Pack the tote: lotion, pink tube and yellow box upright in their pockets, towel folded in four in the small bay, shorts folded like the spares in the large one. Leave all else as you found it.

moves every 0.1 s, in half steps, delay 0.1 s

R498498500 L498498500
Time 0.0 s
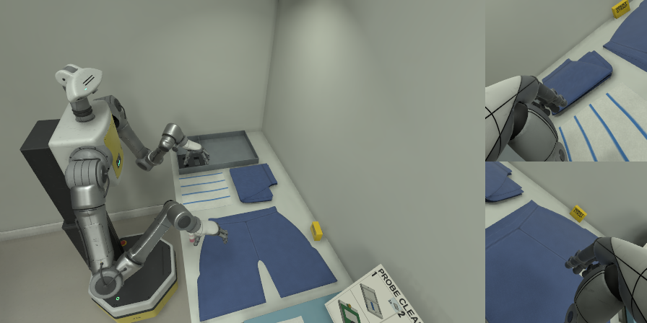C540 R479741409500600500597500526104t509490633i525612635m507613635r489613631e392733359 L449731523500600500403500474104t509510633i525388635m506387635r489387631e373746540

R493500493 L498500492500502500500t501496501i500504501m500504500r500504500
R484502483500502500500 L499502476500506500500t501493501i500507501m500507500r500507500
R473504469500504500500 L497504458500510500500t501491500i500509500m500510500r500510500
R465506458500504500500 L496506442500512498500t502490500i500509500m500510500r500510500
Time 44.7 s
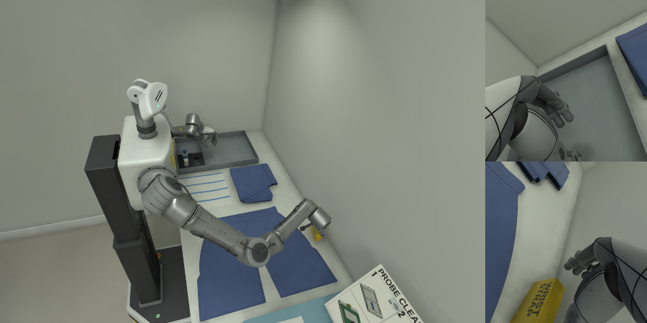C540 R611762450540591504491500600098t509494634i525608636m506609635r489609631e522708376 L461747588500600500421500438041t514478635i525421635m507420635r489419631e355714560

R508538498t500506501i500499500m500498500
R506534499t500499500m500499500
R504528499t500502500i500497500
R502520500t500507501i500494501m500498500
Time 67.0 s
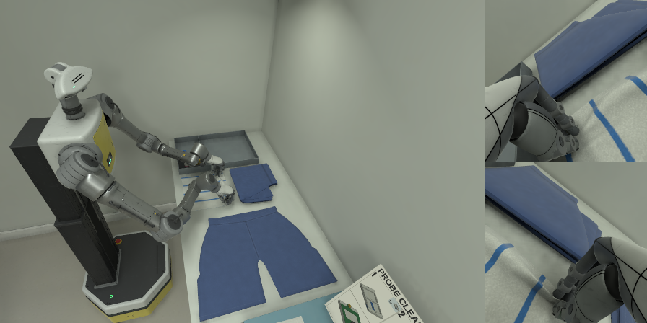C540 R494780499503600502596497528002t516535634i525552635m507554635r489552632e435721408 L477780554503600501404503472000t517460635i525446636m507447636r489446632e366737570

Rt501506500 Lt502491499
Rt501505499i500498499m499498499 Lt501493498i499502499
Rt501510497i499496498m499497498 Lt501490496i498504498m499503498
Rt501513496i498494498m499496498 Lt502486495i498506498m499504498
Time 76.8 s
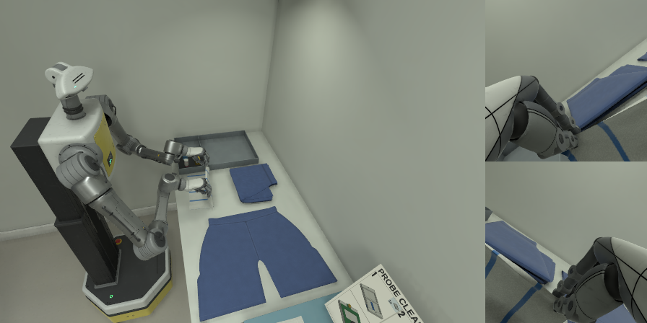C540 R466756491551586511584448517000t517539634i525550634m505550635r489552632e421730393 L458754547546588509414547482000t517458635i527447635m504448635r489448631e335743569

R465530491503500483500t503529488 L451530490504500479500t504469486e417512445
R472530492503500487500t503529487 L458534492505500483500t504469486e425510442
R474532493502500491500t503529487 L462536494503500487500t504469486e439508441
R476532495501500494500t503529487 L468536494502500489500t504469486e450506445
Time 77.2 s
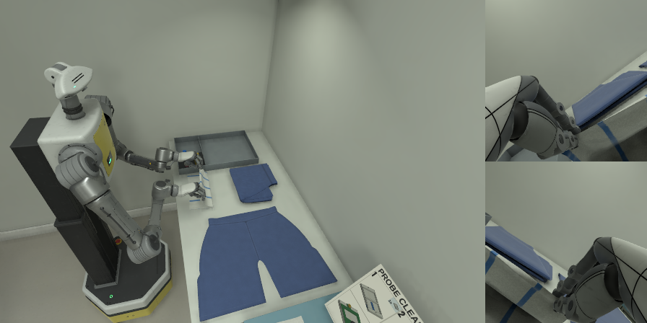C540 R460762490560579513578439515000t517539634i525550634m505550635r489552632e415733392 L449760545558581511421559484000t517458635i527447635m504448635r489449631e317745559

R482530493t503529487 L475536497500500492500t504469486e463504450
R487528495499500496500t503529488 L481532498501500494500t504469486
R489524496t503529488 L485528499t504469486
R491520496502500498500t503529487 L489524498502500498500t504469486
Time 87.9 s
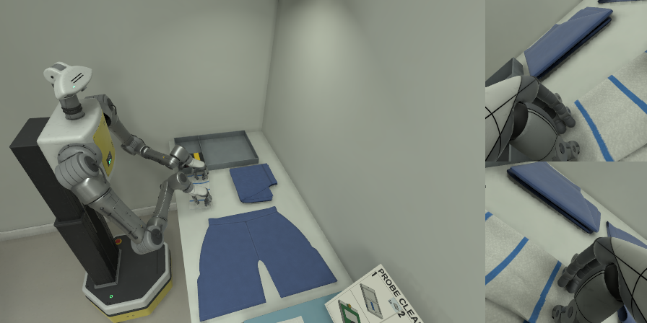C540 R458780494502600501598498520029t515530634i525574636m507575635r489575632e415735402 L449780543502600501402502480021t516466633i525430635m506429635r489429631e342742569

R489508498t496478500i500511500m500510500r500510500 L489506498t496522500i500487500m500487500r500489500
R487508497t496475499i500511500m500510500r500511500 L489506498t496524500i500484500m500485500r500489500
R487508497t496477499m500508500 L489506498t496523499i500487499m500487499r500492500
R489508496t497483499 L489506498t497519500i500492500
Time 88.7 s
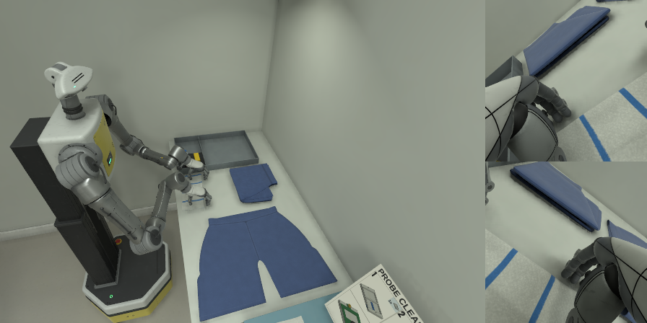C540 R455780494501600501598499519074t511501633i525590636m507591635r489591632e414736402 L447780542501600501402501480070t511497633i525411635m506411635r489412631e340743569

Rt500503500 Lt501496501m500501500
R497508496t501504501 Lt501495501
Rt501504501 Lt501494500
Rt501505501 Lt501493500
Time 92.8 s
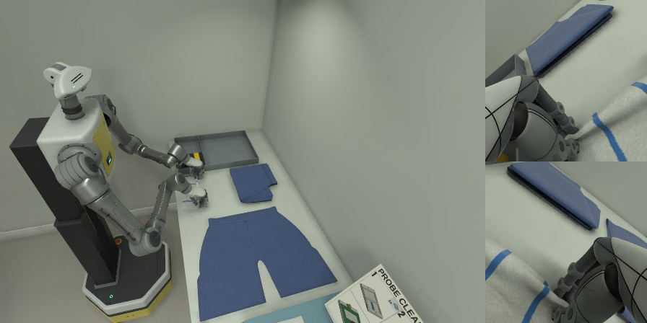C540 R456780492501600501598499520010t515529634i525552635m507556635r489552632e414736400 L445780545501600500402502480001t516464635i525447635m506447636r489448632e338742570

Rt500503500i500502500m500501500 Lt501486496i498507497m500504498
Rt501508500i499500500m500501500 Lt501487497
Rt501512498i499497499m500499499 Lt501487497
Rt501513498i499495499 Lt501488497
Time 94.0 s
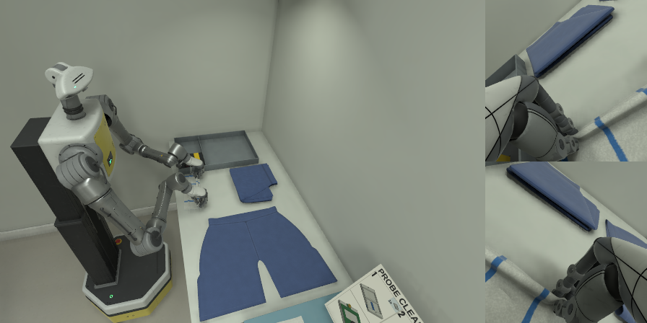C540 R457778492501600500598499520000t516537633i525550634m506552635r489552632e415736400 L446778545501600500402501480000t517462634i524448635m507448635r489449632e339742571

R495448497501500496500t503526490i496484493 L496450499501500496500t503470488m499509496e511492514
R497446496501500494500t503525489 L496448499501500494500t503470488i494515493e508494511
R497446496500500492500t503525489m501491495 L498448498503500493500t503471487e507494507
R496446499502500491500t503526489 L498448498503500493500t503470488e507494507
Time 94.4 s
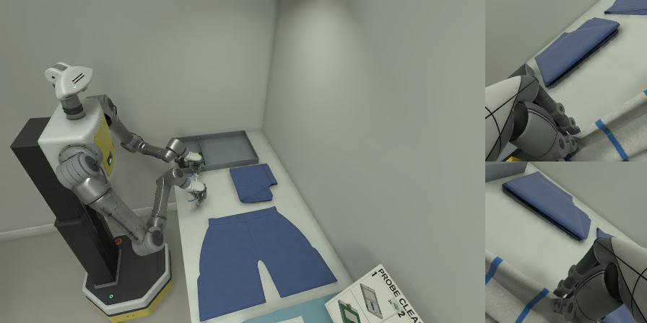C540 R456766492505600501598494520000t517538633i524551635m505551635r489552632e417734400 L446766545505600501402506480000t517461634i526449635m508448636r489449632e340741573

R496448499503500493500t503526489 L496448499503500493500t503470488m498509495
R498448498501500494500t503527489 L496448499503500493500t504470487
R497446496501500494500t503527489 L496446499501500494500t504470487
R497450496501500494500t503527489e518490507 L496448499501500494500t504470487
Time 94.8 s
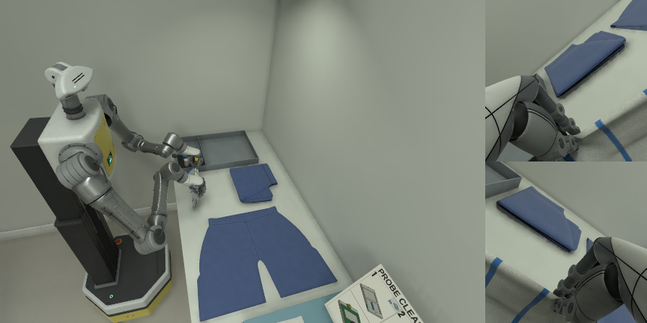C540 R456754492511599503597489519000t517538633i525551635m507552636r489552632e419733401 L445755545511599502403511480000t517461635i526448635m506448636r489449632e342740574

R499458496501500494500t503527489e517488505 L496456499501500494500t504470487
R499466496t503527489 L498464498501500496500t504470487
R497474496500500498500t503527489 L498472500502500498500t504470487
R498484498500500498500t503527489 L498482500t504470487
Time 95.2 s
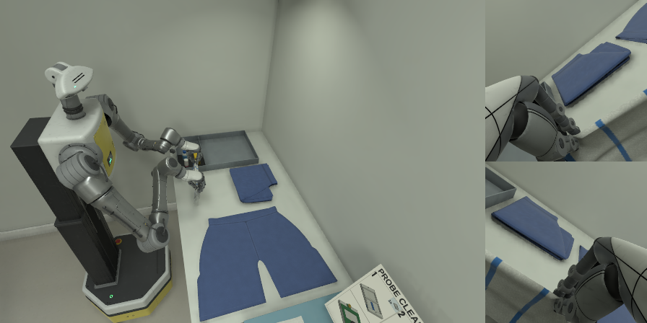C540 R456747492513599504597486519000t517538633i525551635m507552636r489552632e422731402 L445747545514599503403514480000t517461635i526448635m506448636r489449632e343739575

R500492498t503527489 Lt504470487
Rt503527489 Lt504470487
Rt503527489 Lt504470487
Rt503527489 Lt504470487
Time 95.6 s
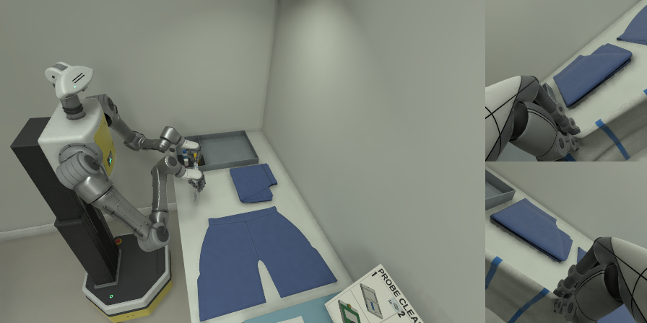C540 R456746492514599503597486519000t517538634i525551635m507552636r489552632e422731402 L445746545514599503403514480000t517461635i526448635m506448636r489449632e344739575

Rt503527489 Lt504470487
Rt503527489 Lt504470487
Rt503527489 Lt504470487
Rt503527489 Lt504470487
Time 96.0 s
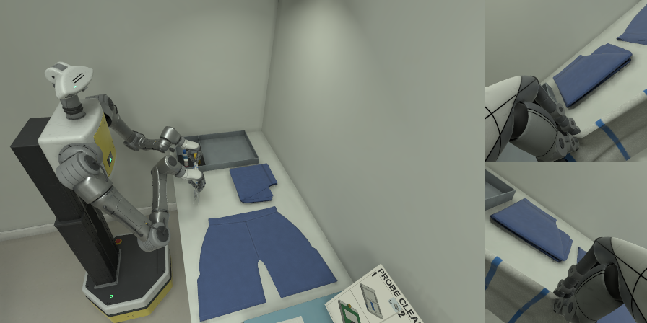C540 R456746492514599503597486519000t517538634i525551635m507552636r489552632e422731402 L445746545514599503403514480000t517461635i526448635m506448636r489449632e344739575

Rt503527489 Lt504470487
Rt503527489 Lt504470487
Rt503527489 Lt504470487
Rt503527489 Lt504470487
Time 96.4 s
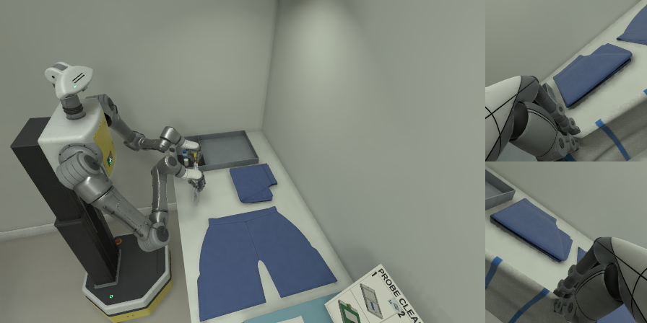C540 R456746492514599503597486519000t517538634i525551635m507552636r489552632e422731402 L445746545514599503403514480000t517461635i526448635m506448636r489449632e344739575

Rt503527489 Lt504470487
Rt503527489 Lt504470487
Rt503527489 Lt504470487
R500504498t503527489 L500504500t504470487
R504512499500498502500t503527489 L502512502500500502500t504470487
R510520498499498504500t503527489 L506520501499498504500t504470487
R514524499497498507500t503527489 L511526502499498506500t504470487
R521530502499496506500t503527489 L515532505499498506500t504470487
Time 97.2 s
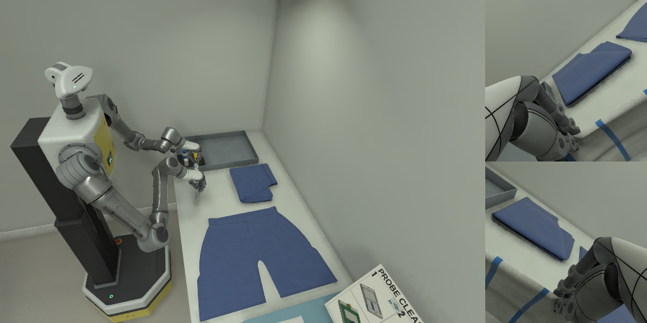C540 R457748492513599503597487520000t517538634i525551635m507552636r489552632e422731402 L446748545512599503403513479000t517461635i526448635m506448636r489449632e345739575

R527534503500496508500t503527489 L520536508498498509500t504470487
R529536504498498509500t503527489e512492498 L524536507498498509500t504470487
R534534505497500507500t503527489 L530534508497498507500t504470487
R536534505499498506500t503527489 L532534508499498506500t504470487
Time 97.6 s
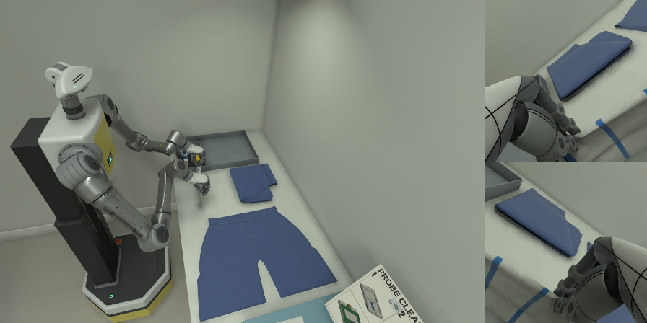C540 R462755493507600502597493522000t517538634i525551635m508552636r489552632e423730402 L450755546506600502403507478000t517461635i526448635m506448636r489449632e348740574

R536534505499498506500t503527489 L533536510499498506500t504470487
R536536505499498506500t503527489 L532536508499498506500t504470487e529494500
R538536505499498506500t503527489 L532536508499498504500t504470487
R538534505t503527489 L533534510498498502500t504470487
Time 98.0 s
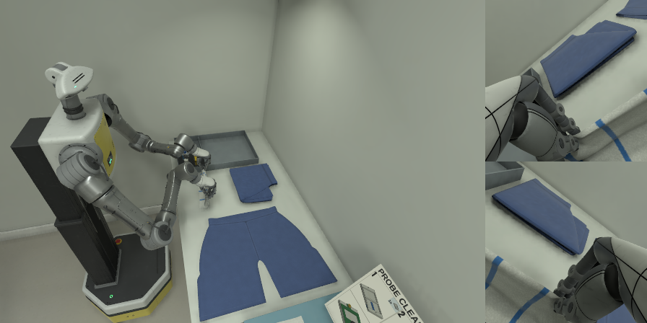C540 R470763495502600500597498523000t517538634i525551635m508552636r489552632e425729403 L457763548501600501403501476000t517461635i526448635m506448636r489449632e354739573

R536534505t503527489 L533534510t504470487
R536534505502498500500t503527489 L533534510500498500500t504470487
R536534505t503527489e512492508 L533532510t504470487
R533532503t503527489 L530532508t504470487
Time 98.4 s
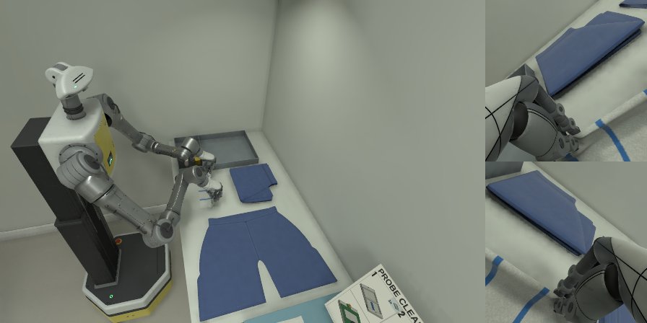C540 R478770497499600500597501525000t517538634i525551635m508552636r489552632e427728405 L465770550499600500403499475000t517461635i526448635m506448636r489449632e358738571

R531528504500498498500t503527489 L528530508502498498500t504470487
R525524503t503527489 L522526508t504470487
R519520502502500498500t503527489 L518522507t504470487
R515516501t503527489 L513518505500500498500t504470487
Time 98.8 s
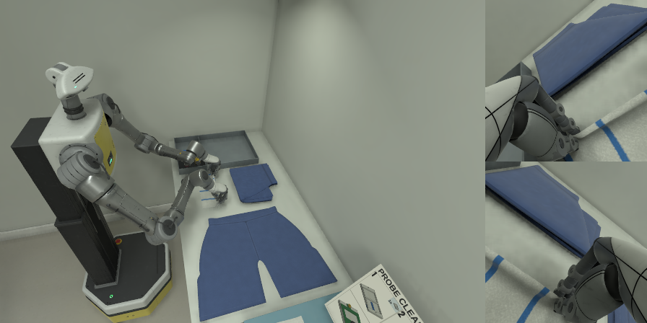C540 R484777498500600500597500526000t517538634i525551635m508552636r489552632e429727408 L471777551500600500404500474000t517461635i526448635m506448636r489449632e362738569

R512512500502500498500t503527489 L509512502t504470487
R508508498t503527489 L504508501502500498500t504470487
R504504497t503527489 Lt504470487
Rt503527489 Lt504470487
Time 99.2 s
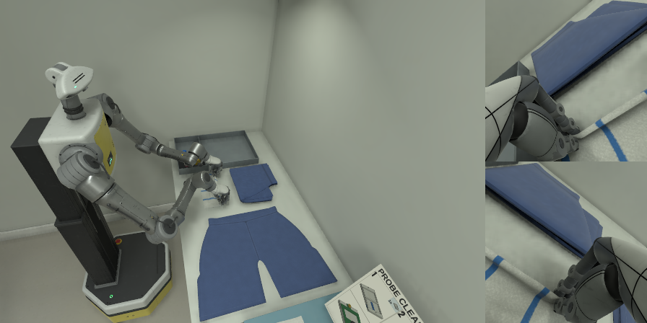C540 R487779499501600501597499525000t517538634i525551635m508552636r489552632e428727409 L474779552501600501404501474000t517461635i526448635m506448636r489449632e364738568

Rt503527489 Lt504470487
Rt503527489 Lt504470487
R502502498t502522491i497489495m498495496r500503500 L498506502t503475490i496511495m500505496r500496500
R504506497t500506497i500506500m499510500r500512501 L503508504t500493496i499495500m500490500r500488501
R505506497t498488500i501520502m500524500r500523502 L505508503t498513499i499477501m500477500r500477502
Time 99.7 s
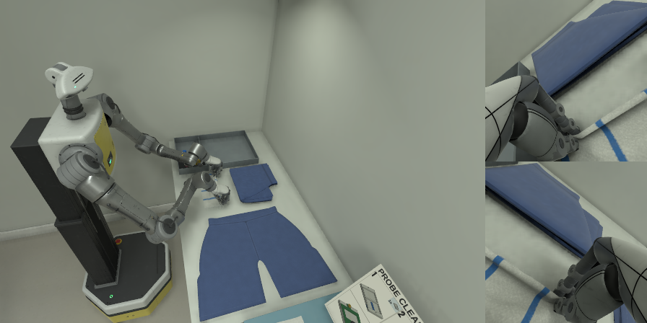C540 R487780499501600501597499525000t517539633i525552635m506553635r489553632e428727409 L474780552501600501404502474000t517461634i527448635m507447635r489446631e364738568

R508504498t497481501i500526500m500526500r500524501 L507506503t497519500i500474500m499474500r500476501
R511504502t496479501i500525499m500523500r500514499 L509504502t496523501i500479500r500486499
R511504502t497483500i499518498m500514499r500508498 L509504502t497518501i498487499r500492498
R508504500t498487500i499505500m500503500 L509504502t498514500i499496500m500498500
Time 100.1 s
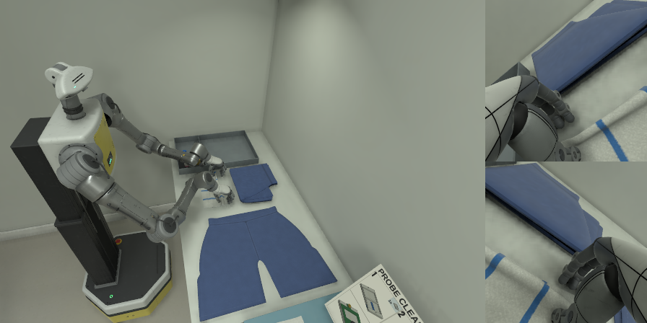C540 R490780500501600501597499526045t514522633i525582634m506583634r489579632e429726411 L476780553501600501404501474042t514478633i525420635m506420635r489421632e366738568

R508504500t498490501i500499501m500498501 L508504500
R508504500t499494501i500496501m500496501 L506504501t499506500i500501500
R506504499 L504504501t499503501
R504502497t500499501i500499500 L502500502t500501501
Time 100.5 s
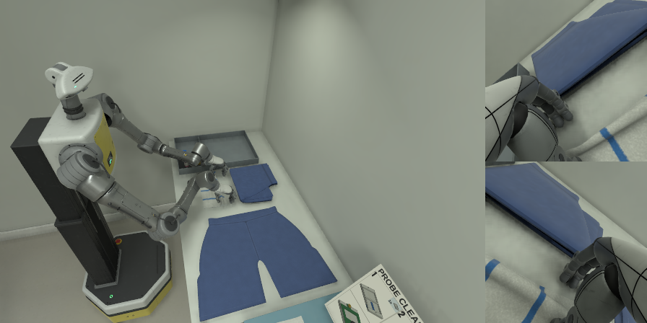C540 R492780501501600501597499525051t513514634i525581635m506581635r489581631e430726412 L478780553501600501404501474051t513486633i525419635m506419635r489419631e368737568

R502498498t500501501 L500498502t500498501
R500488498t500503501 L498488500t501496500
R498474498t501505500 L498472498t501495500
R498462498t501505500e515486495 L500460498t501495500
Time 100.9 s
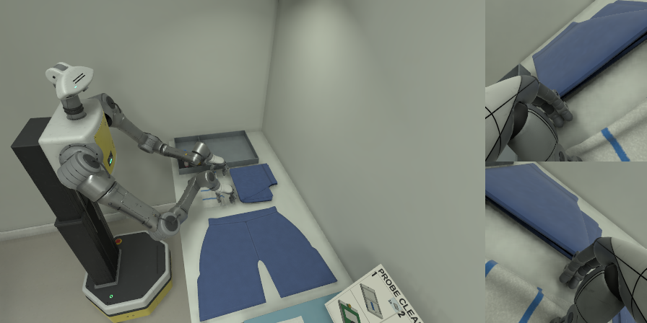C540 R492778500501600501597499525049t513516635i525581635m507581635r489581631e430726412 L478778554501600501404501474049t513484634i525419635m506419635r489419631e368737568

R498456498t501504499e518482496 L502454500
R500458498 L500456500t500497500
R500464500 L498464498e511488514
R498476502 L498476498e508492511
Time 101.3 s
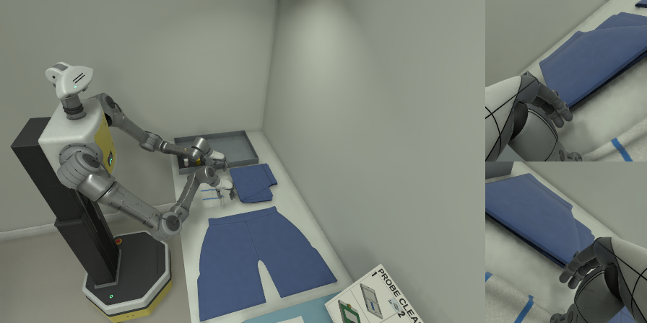C540 R492770500501600501597499525044t514520634i525581635m507581635r489581631e433723410 L479770554501600501404502474044t514480634i525419635m506419635r489419631e369735570

R498488500
hold
hold
hold
hold
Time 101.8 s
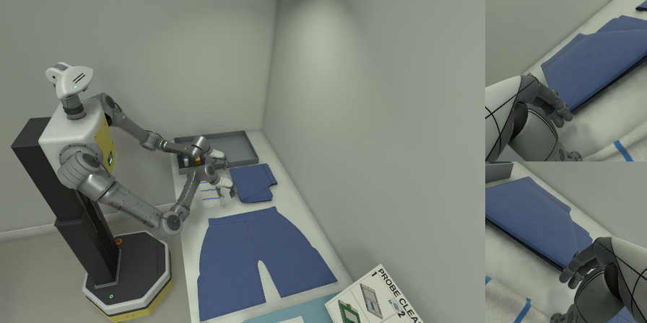C540 R492768501501600501597499525044t514521634i525581635m507581635r489581631e434722410 L479768554501600501404501474044t514479634i525419635m506419635r489419631e370734571

L498498498
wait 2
R490504500t500501500i500498500m500498500r500498500 L488504492t500498500i500501500m500502500r500502500
R484510499t501505500i500494500m500495500r500495500 L479512486t501495500i500505500m500506500r500505500
R479514498t501508500i500495500m500495500r500495500 L472516485i500508500m500505500
R479516496t501509500i500495500m500495500r500495500 L471518490t501496500i500504500m500505500r500505500
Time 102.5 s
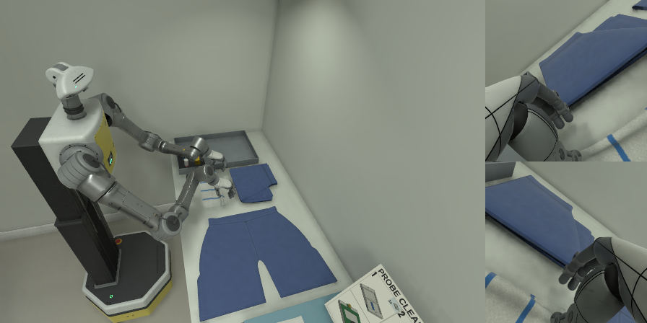C540 R490769501501600501597499525038t514523634i525577635m506577635r489578631e433723410 L476770552501600501404501474037t514476634i525422635m506423635r489422631e368736571

R480520494t500503500i500495500m500495500r500495500 L474520493t501496500i500504500m500505500r500505500
R485520495t500502500m500496500r500496500 L479522496t501496500i500504500r500505500
R489520496t500502500m500499500r500497500 L481522496t500499500i500501500m501500500r500503500
R489520496t501511498i500495499m500497499 L483520495t500494498i500503499m500502499
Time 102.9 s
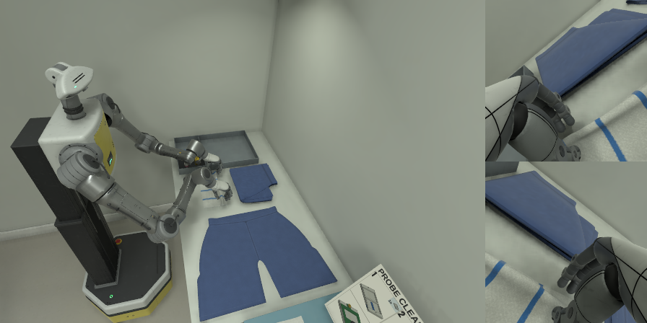C540 R487774500501600501597499525026t515529634i525571635m506572635r489572631e430726409 L471774551501600501404502474027t515471634i525428635m506429635r489428631e363738570

R489520498t500501500i500499500m500499500 L485518495t500499500i500501500m500501500
R491518498t500502500i500498500m500498500 L485514495t500498500r500502500
R493514497t499495501i500502500m500501500 L485514497t500492498i500504499m500502499r500504500
R495514497i500502500 L485514497t500501500i500500501m500500501r500499500
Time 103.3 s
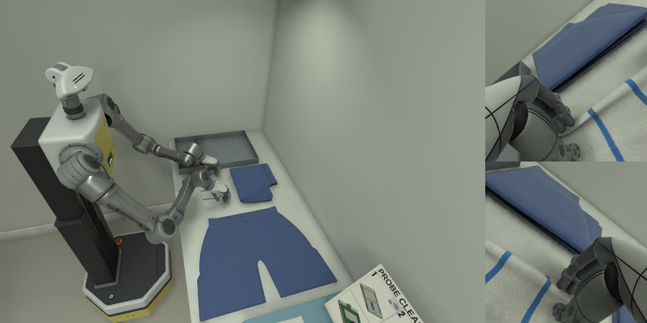C540 R485778500501600501597499525020t516533634i525569635m506570635r489571631e428727409 L468778550501600501403501474023t515469634i525430635m506429635r489430631e359739569

R496512499m500501500 L489514498t500502501i500499501m500499501r500498500
R498510498 L494512499i500497501
L496514499498500502500
hold
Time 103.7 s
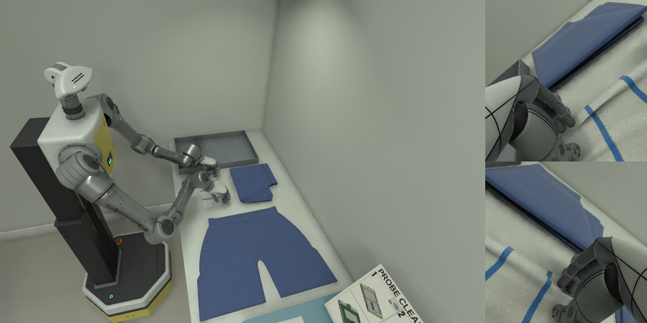C540 R485780499501600501597499526023t515532634i525571635m506571635r489571631e427728409 L467779550502600501403503474023t515469634i525430635m506430635r489429631e357740568

L498512500m500499501
Rt500498501
hold
Li501498501m500498501
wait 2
Rt500501500i500498500m500498500r500497500 Lt501497500i500502500m500502501r500503500
Rt501504500i500496500m500496500r500495500 Lt501495500i500505500m500504501r500505500
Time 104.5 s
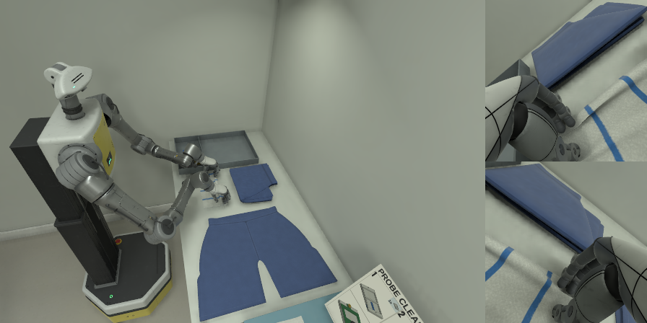C540 R485780499501600501597499526023t515531634i525571635m506571635r489571631e427728409 L467779550502600501403502474023t515469634i525430635m506430635r489429631e357740568

Ri500496500m500496500r500495500 Lt501495500r500505500
Ri500496500m500496500r500495500 Lt501496500i500504500m500504500r500505500
Rt501504500i500496500m500496500r500495500 Lt501496500i500504500m500504500r500505500
Ri500496500m500496500r500495500 Lt501496500i500504500m500504500r500505500
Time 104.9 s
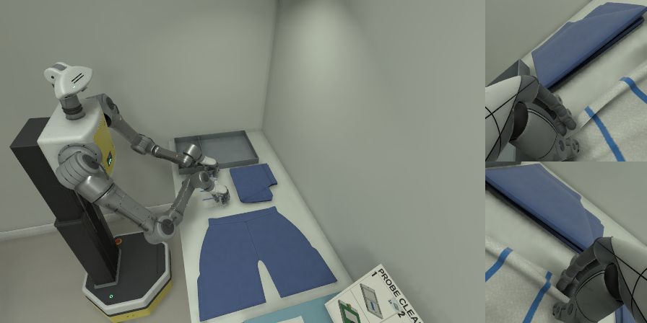C540 R485780500501600501597499526016t516534634i525566635m506566635r489564631e427728409 L467779550502600501403502474011t516463634i525436635m506436634r489435631e357740568

Rt501504500i500495500m500496500r500495500 Lt501496500i500504500m500503501r500505500
Rt501504500i500495500m500496500r500495500 Lt501496500i500503500m500503501r500505500
Ri500495500m500496500r500495500 Lt501496500i500503501m500503501r500505500
Rt501504500i500495500m500496500r500495500 Lt501496500i500503501m500503501r500505500
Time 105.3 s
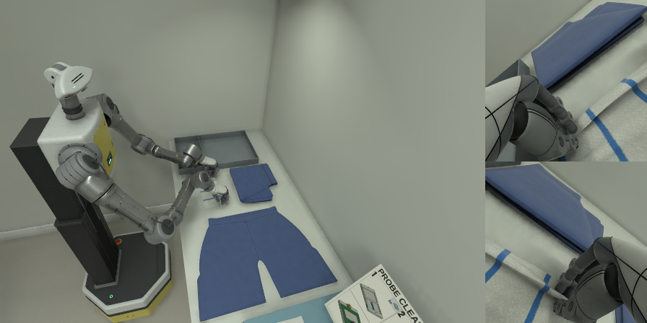C540 R485780500501600501597499526006t517538634i525560635m506561635r489558632e427728409 L467779550502600501403502474000t517458634i524441635m506441634r489442632e358740568

Rt501504500i500495500m500495500r500495500 Lt501496500i501504500m500503501r500506500
Rt501505500i500494499m500495500r500496500 Lt501495500i501499500m500504501
Rt500501500i500494499m500495500 Lt501494500m500504501
Rm500494500 Li500502500m500499500
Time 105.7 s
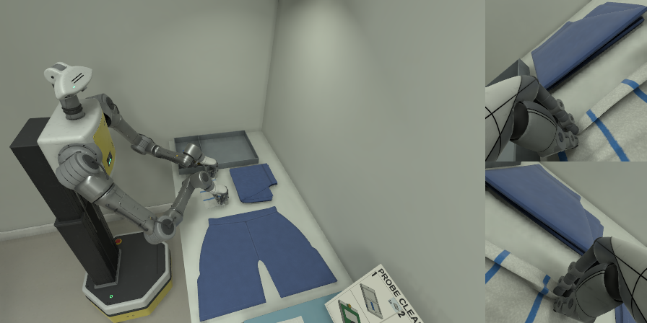C540 R485780500501600501597499526000t517539635i526555636m507556636r489552632e427728409 L467779550502600501403502474000t517456636i525443635m506447635r489448632e358740568

Rt501507498i499497499m500498499 Lt501492497i499506499m500501499
R498510498t502513497i498495498m500498498 Lt502487495i498509498m500503499
Rt502516496i498494498m499497498 Lt502485494m500504499
Rt502515495 Lt502486495
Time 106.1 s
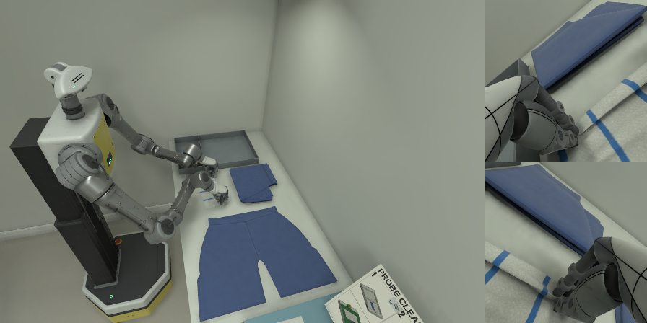C540 R485780500501600501597499526000t517540635i525555636m507555635r489552632e427728410 L467779550502600500403502474000t518455635i525445636m507447635r489448632e358740568

Rt502514495i498492497 Lt501487495i499507497
Rt502514495 Lt501489496
Rt502514495 Lt501488496
Rt502514495 Lt501488496
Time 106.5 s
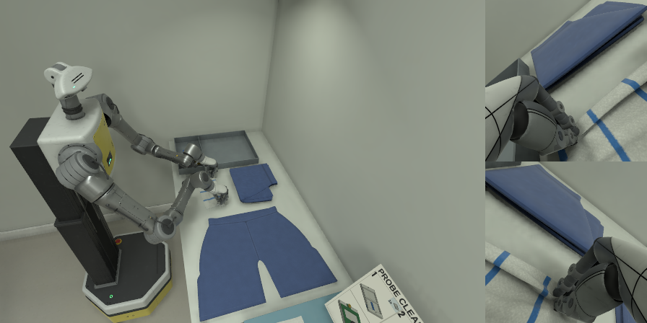C540 R485780500501600501597499526000t517540635i525554636m506554635r489552632e427728410 L467780550502600500403502474000t518453634i525446635m507448635r489448632e358740568

R497504496t502520493i497489496m500495498e505496497 L498506498t502482493i497510496m499503498
R495496497t504529488i496485493m500492496 L496498499t503473488i496515494m499506497
R493484495t504531487i496483493 L496486499t503471487i495516493
R489468494t504531486 L493472497t503472487m500506497
R485458495t504531486m499493496 L489458496t503475488m500506497
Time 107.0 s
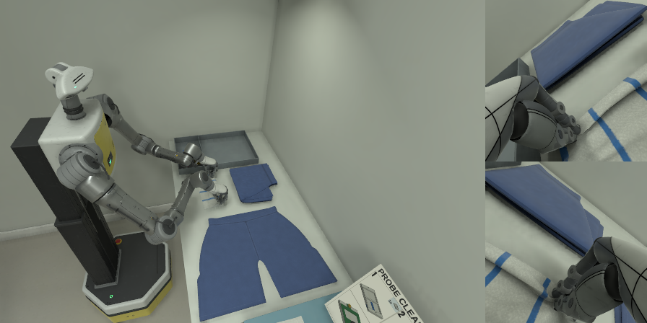C540 R484779499501600501597499525000t517541635i526552635m507553635r489552632e428728408 L466779550501600500403501474000t519449633i529446636m506449634r489448632e357740569

R482454493t504530487 L485452495t502477489e505490513
R480452494t504530487 L485450495t502478489
R482450493t504530487i497483492 L487448495t502477489
R482450493498500502500t504530487 L487448495t498508502i495499500m500494502r500496500
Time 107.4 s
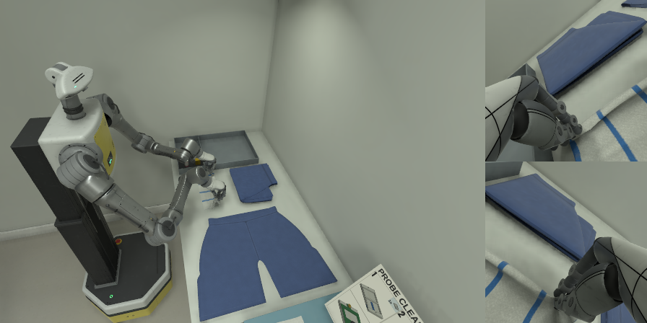C540 R481769498501600501597498525000t517542635i523554636m506553635r489552632e429727406 L464769549501600500403501474000t519446633i530446636m506451633r489448632e357739571

R482448493t504530487e516486497 L487448495
R480448494t504530487e516486497 L485450495500500502500r500497500
R480450494t503529487 L482450493t499503500i497505498m500497501
R480450494t503529487 L482450493t500497498i497508497m500498501
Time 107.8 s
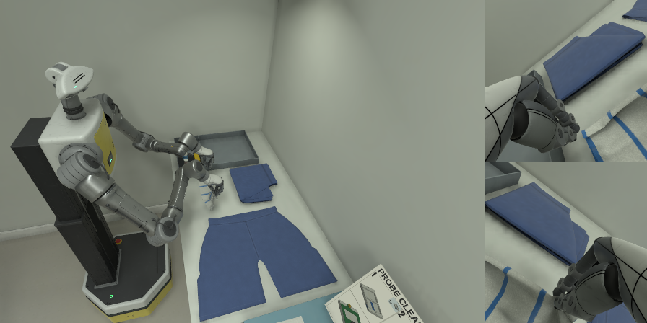C540 R477757497501600501597499525000t517543635i525554636m506554635r489552632e431724405 L461757548501600500404501474000t519449633i527442637m506449633r489445631e359738573

R478450494t503529487 L485450495t500492497i497510496m500499501
R480456494t503529487 L487456497t501484493i496514494m500501499
R483464495t503529487 L489462496t501486494m500501500
R487470497t503529487 L491470496t500491496i497512495m500499500
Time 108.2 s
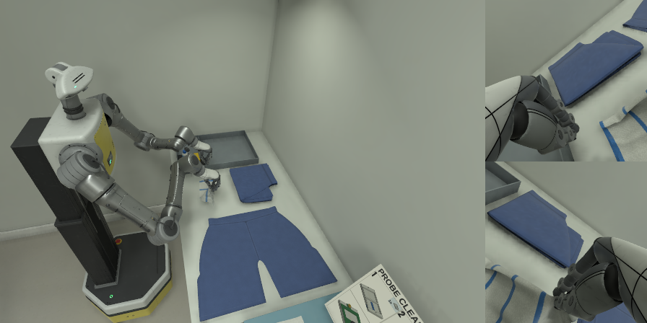C540 R473748496501600501597499525000t517543635i525554636m506554635r489552632e432723405 L458748547501600500403501474000t519448633i526442636m506450633r489445631e361737573

R489476496t503529487 L493478495t501490495i496513495m500499500
R493484497t503529487 L493484497t501490495i496513495
Rt503529487 Lt501484493i495516494m500501500
Rt503529487 Lt502480490i495519492m500503499
